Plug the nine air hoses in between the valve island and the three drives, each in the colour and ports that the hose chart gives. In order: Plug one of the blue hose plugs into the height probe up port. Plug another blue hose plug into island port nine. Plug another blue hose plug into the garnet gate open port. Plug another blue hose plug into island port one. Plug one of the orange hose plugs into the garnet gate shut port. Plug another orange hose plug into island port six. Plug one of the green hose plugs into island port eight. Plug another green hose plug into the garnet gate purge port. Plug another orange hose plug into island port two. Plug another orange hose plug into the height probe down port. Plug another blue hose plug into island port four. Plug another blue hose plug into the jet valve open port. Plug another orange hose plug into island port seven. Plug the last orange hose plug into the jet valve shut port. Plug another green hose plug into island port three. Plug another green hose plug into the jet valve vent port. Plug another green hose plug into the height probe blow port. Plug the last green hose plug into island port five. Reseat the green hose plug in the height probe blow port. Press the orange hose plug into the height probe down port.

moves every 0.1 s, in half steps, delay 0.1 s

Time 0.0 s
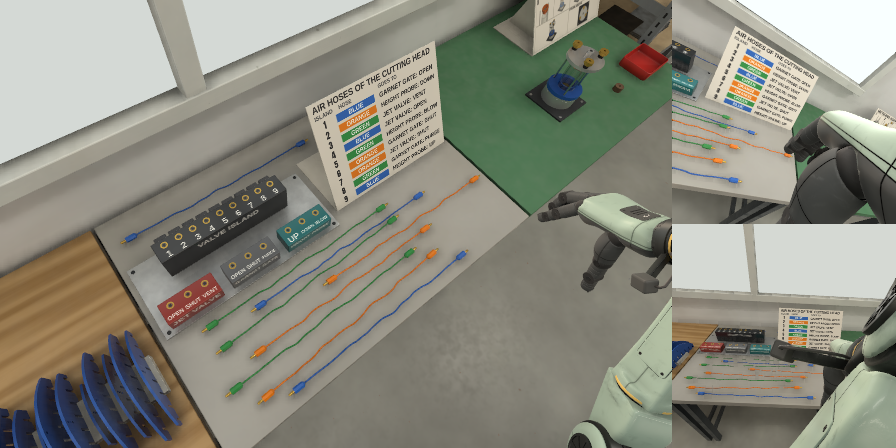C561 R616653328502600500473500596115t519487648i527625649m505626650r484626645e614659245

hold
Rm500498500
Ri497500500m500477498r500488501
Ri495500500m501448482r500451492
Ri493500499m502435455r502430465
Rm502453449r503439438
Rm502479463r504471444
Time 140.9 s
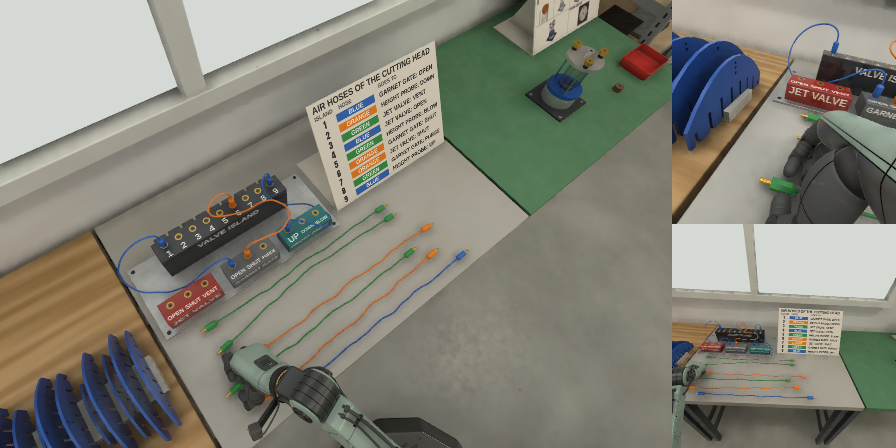C561 R465738278467591475442501582011t523534628i524577630m507552589r487548579e570718223

Rt501513495i503485494m500500496
Rt500511497i501492497m500500496r500500497
Rt500505499i500494499m500500496r500500497
Rt500501501i500498501m500500496r500500497
Rt500497501i500500501m500500496r500501497
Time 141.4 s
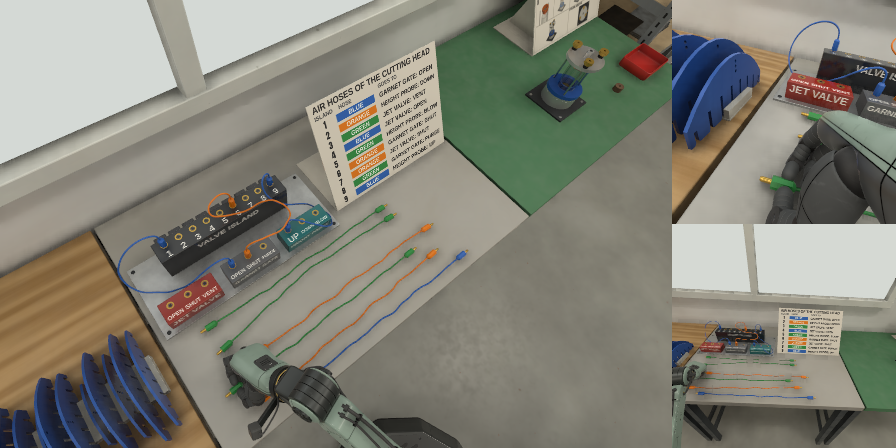C561 R465738278468591475442502582001t523541626i525568628m508553582r487548574e570718223

R500504500t500499500i500499500m500500496r500501497
Rt500501500m500500497r500501497
R498506499i500497499m500500497r500501497
Rt500503500m500501498
R500506500m500501498r500501498
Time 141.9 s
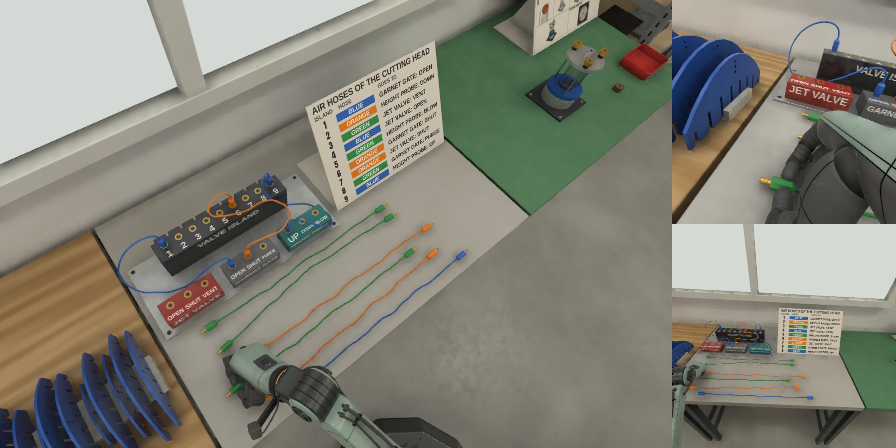C561 R465738278468591475442502582002t523539627i525568628m508553577r487550569e570718223

Rt500505499i501494499m500501499r500502499
hold
Rt500506499
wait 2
R501502498
R501496498
R501486498
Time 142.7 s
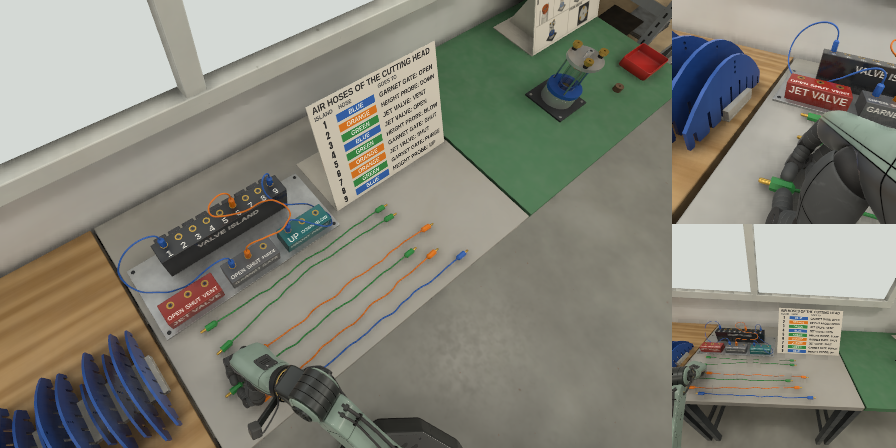C561 R465738278468591475442502582002t523540628i525567629m508554576r487552568e570718223

R500476500t500505499
R500468500t500502499i500497498
R500464500i500498499m500500501r500499501
R500476500m500500502
Rr500499502
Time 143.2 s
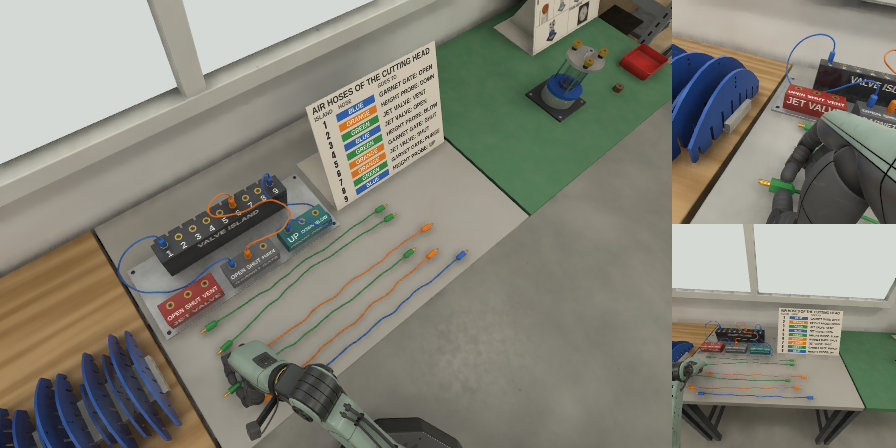C561 R465730278468591475442502582003t522539628i525567629m508554576r487551568e568718224

Rm500500502
hold
R500496500
R499476504501500498500i501497499
R499452512504500498500t501504499i501496499m500500499r500500499
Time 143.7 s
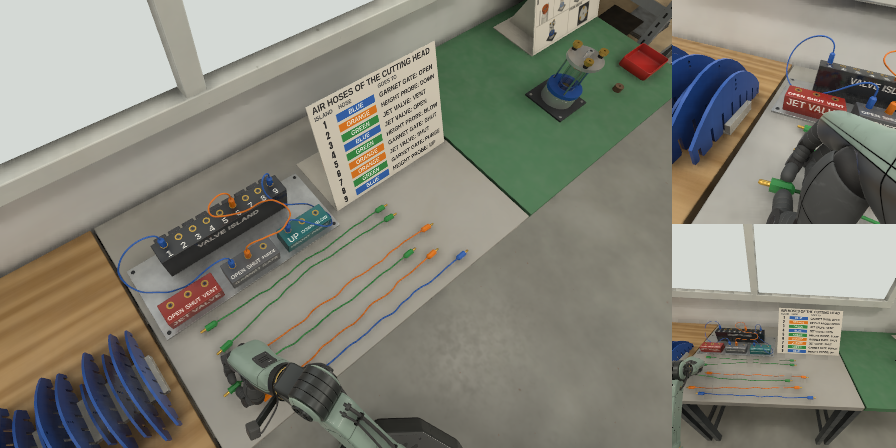C561 R465728278468592475442502582003t522539628i525567630m508554578r487551570e567717225

R499438533510498492500t501505499
R499434555514496486500i500496498
R498434571520496482500t501506498i501495497m500500499r500501499
R500440582523496477500t501505498i501496498m500500499
R502446590526496476500t501506498i501495498
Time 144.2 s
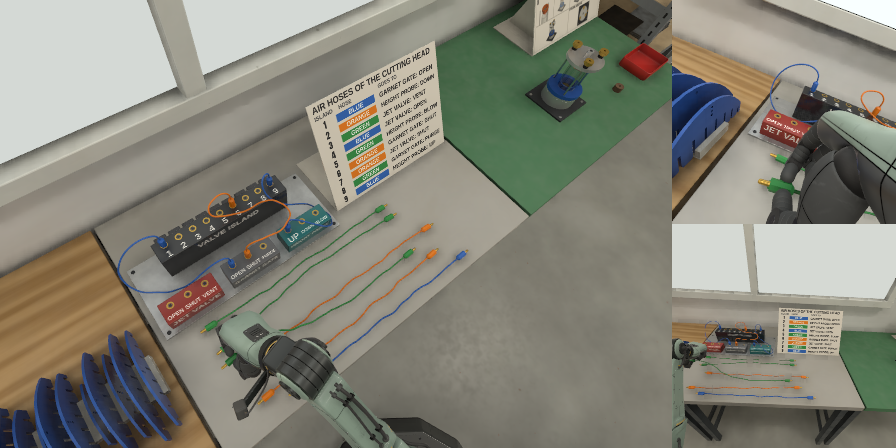C561 R466711295481598489440497580002t522539629i525567630m508554577r487552568e551711239

R501452592527496475500i501494497m500500499
R501458588527496475500t501507497r500500499
R499462584528496476500t501508496i501493496
R498466581531496475500t501509496i501492496
R500470579531496475500
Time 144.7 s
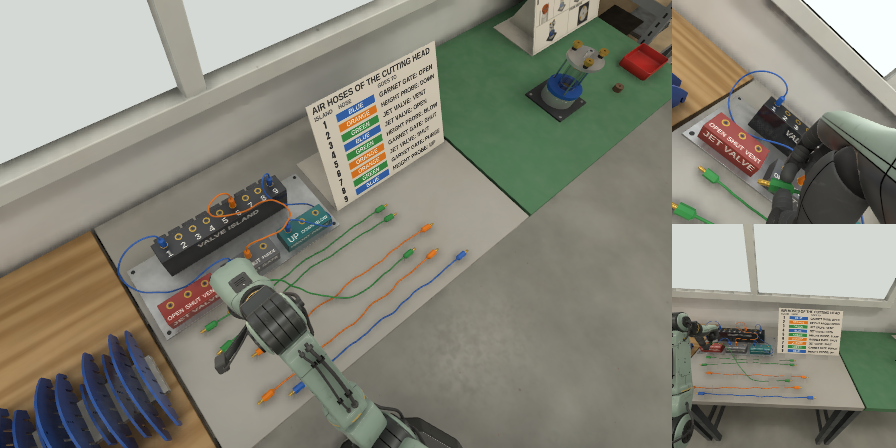C561 R467701318502599512436493576002t523540628i525567630m508554576r487552567e540703250

R500472579530496474500
R501476580530496474500
R500480582530496477500
R500484582530496477500
R499486584530496474500
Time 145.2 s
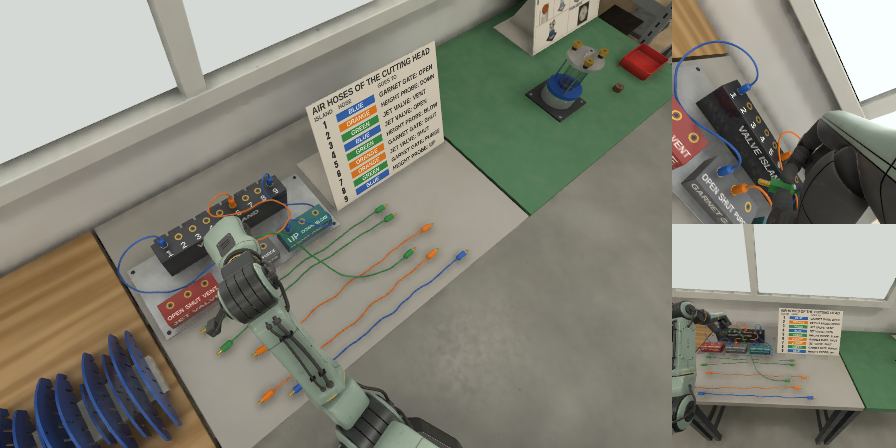C561 R468693342525589538431489571001t522540628i525567630m508554576r487552567e532695257

R498490585531494475500
R497496590530494477500
R497500594530494477500
R498502600530494477500
R499506601528494476500
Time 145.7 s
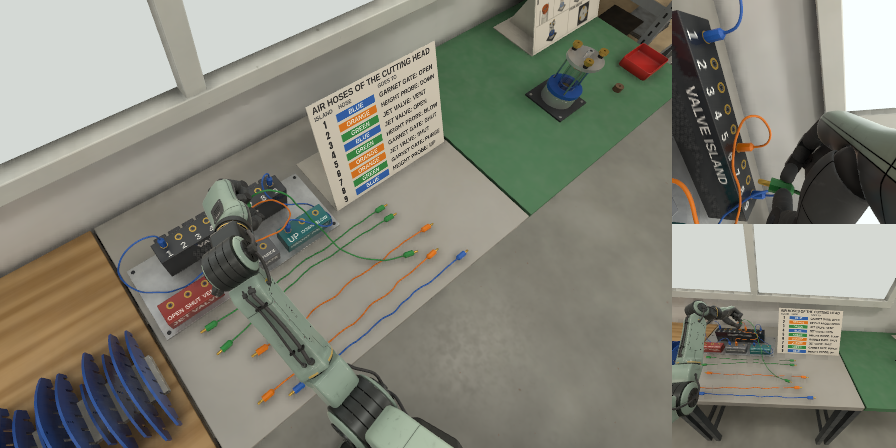C561 R469690368542568560425489565001t522540628i525567630m508554576r487552567e528688264

R500512597526494479500
R501524588524494482500
R500544560522494486500
R499560533517494490500
R499560512509496494500
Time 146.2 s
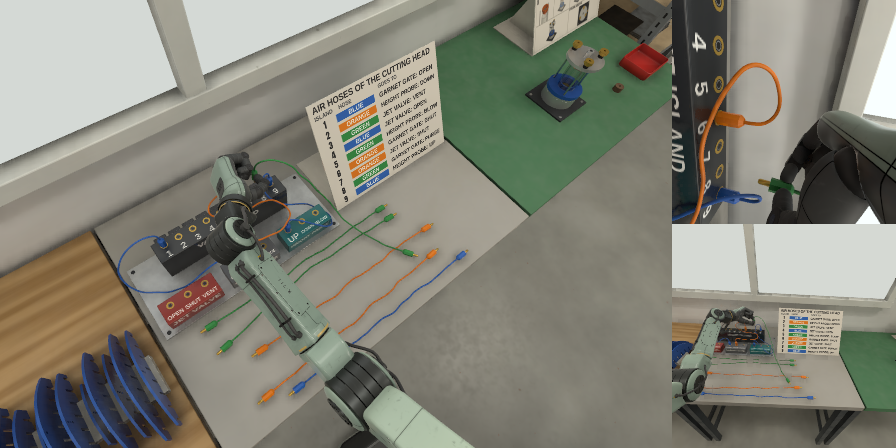C561 R470696392551545573421490561001t522540628i525567630m508554576r487552567e526680272

R500550500504498498500
R498530496503498499500i501493497
R499512497t500505498i501495498
Ri501496498
R500502500i501496498
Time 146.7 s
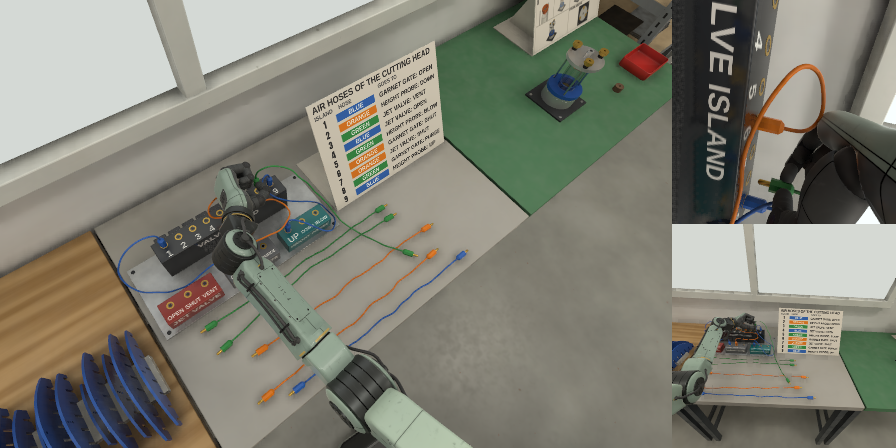C561 R470704392551542575420489560001t522540629i525567630m508554576r487552567e527682271

Rm500500501r500500501
hold
R500502500
R499508502t501507498i501494498
R498516503502500501500i501494497m500500499
R498516503t501507497r500500499
